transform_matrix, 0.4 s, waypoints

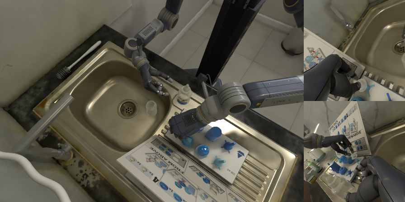R 470 8 232, -36 90 -26, 93 38 0, 32, tips 15 14 125, 15 79 126, 7 43 74, -10 40 66, -22 39 59. L 585 143 237, 8 -5 -100, -86 50 -10, 0, tips 15 -36 125, 16 -55 126, 6 -45 65, -10 -42 58, -22 -42 52. Base. Camera 748 197 835, -28 -30 -91, -66 75 -4
right matrix: -0.097 0.927 -0.363 0.470 0.240 0.375 0.895 0.008 0.966 0.000 -0.259 0.232; gripper: 0.032; thumb: 0.015 0.014 0.125; index: 0.015 0.079 0.126; middle: 0.007 0.043 0.074; ring: -0.010 0.040 0.066; little: -0.022 0.039 0.059
left matrix: -0.498 -0.863 0.084 0.585 -0.867 0.496 -0.048 0.143 0.000 -0.096 -0.995 0.237; gripper: 0.000; thumb: 0.015 -0.036 0.125; index: 0.016 -0.055 0.126; middle: 0.006 -0.045 0.065; ring: -0.010 -0.042 0.058; little: -0.022 -0.042 0.052
base: 0.000 0.000 0.000

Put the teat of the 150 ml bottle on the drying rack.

right matrix: -0.097 0.927 -0.362 0.470 0.240 0.375 0.895 0.008 0.966 0.000 -0.259 0.232; thumb: 0.015 0.015 0.125; index: 0.015 0.079 0.125; ring: -0.010 0.041 0.065; little: -0.021 0.039 0.059
left matrix: -0.498 -0.863 0.083 0.584 -0.867 0.496 -0.048 0.143 0.001 -0.096 -0.995 0.228; thumb: 0.016 -0.045 0.122; index: 0.017 -0.047 0.124; ring: -0.010 -0.041 0.059; little: -0.021 -0.041 0.053
